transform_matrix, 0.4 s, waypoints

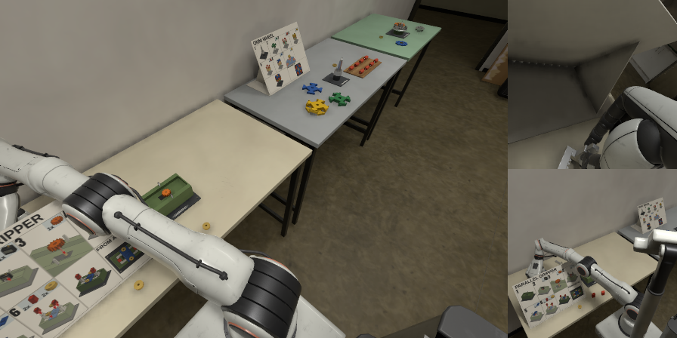R 689 304 55, 1 0 -100, -64 77 0, 0, tips 21 52 176, 23 79 178, 9 62 100, -14 57 89, -30 56 80. Base. Camera -4 99 756, 45 -50 -74, -74 -67 0
matrix: -0.767 -0.641 0.009 0.689 -0.641 0.767 0.004 0.304 -0.010 -0.003 -1.000 0.055; gripper: 0.000; thumb: 0.021 0.052 0.176; index: 0.023 0.079 0.178; middle: 0.009 0.062 0.100; ring: -0.014 0.057 0.089; little: -0.030 0.056 0.080
base: 0.000 0.000 0.000

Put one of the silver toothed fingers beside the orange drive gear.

matrix: -0.767 -0.641 0.010 0.689 -0.641 0.767 0.004 0.304 -0.010 -0.003 -1.000 0.108; thumb: 0.025 0.084 0.163; index: 0.029 0.047 0.163; middle: 0.009 0.062 0.094; ring: -0.014 0.058 0.084; little: -0.030 0.057 0.076
